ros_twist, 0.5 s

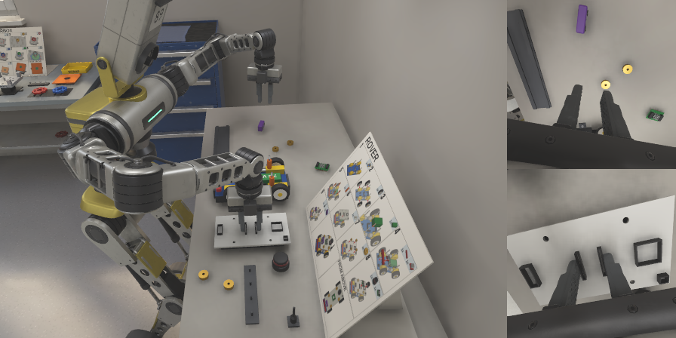R 426 -121 43, 0 -1 -100, 94 34 0, 33. L 330 360 181, 0 0 -100, 100 1 0, 26. Base. Camera 665 -789 753, -26 76 -59, 95 30 -3

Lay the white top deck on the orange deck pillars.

right_twist: {linear: {x: -0.032, y: 0.137, z: 0.153}, angular: {x: 0.00, y: 0.00, z: 0.00}}
right_gripper: {position: 0.000}
left_twist: {linear: {x: 0.000, y: 0.000, z: 0.000}, angular: {x: 0.00, y: 0.00, z: 0.00}}
left_gripper: {position: 0.026}
cmd_vel: {linear: {x: 0.000, y: 0.000}, angular: {z: 0.000}}
